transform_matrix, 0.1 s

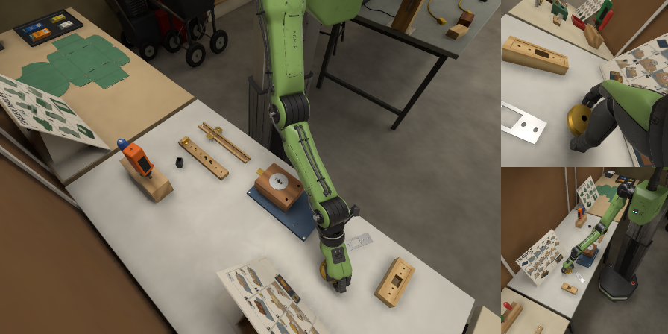R 610 -254 17, 0 0 -100, 97 -23 0, 74, tips 15 2 124, 24 91 125, 6 91 125, -10 40 66. Base. Camera 633 -543 806, -48 26 -84, 47 88 1
matrix: 0.226 0.974 0.000 0.610 0.974 -0.226 0.001 -0.254 0.001 -0.001 -1.000 0.017; gripper: 0.074; thumb: 0.015 0.002 0.124; index: 0.024 0.091 0.125; middle: 0.006 0.091 0.125; ring: -0.010 0.040 0.066
base: 0.000 0.000 0.000

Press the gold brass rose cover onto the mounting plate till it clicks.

matrix: 0.227 0.974 0.000 0.610 0.974 -0.227 0.000 -0.254 -0.001 0.000 -1.000 0.017; gripper: 0.062; thumb: 0.015 0.008 0.124; index: 0.024 0.085 0.125; middle: 0.006 0.086 0.125
